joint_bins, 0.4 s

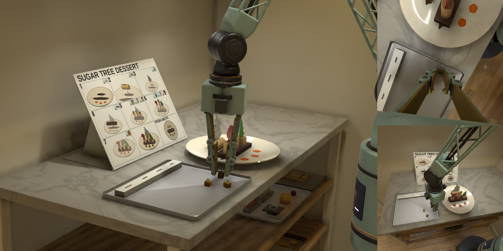R joints -24 29 124 0 27 122, 583 246 39, 0 0 -100, -99 15 0, 25. Torso joints 19. Base. Camera 583 1933 608, 6 -96 -26, -100 -7 4

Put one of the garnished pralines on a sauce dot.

128 129 129 128 126 128 36 128 128 128 128
